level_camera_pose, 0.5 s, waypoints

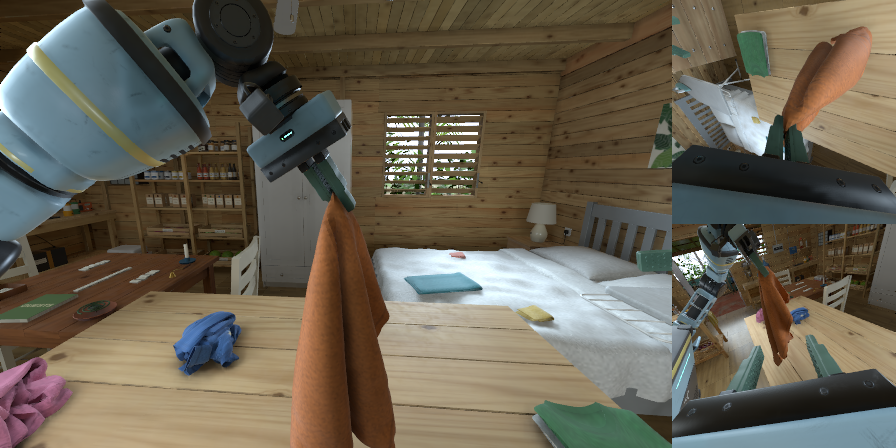R 315 92 217, -87 24 44, 45 0 89, 60. L 9 43 332, 54 82 20, -82 46 33, 5. Base. Head 5 12. Camera 1337, 0 21 98, 100 0 0
R579523304413524544545500589060 L502511333554582520418546533005 B500500500 E500500

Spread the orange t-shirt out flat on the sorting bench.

L502511333554582520429531563006
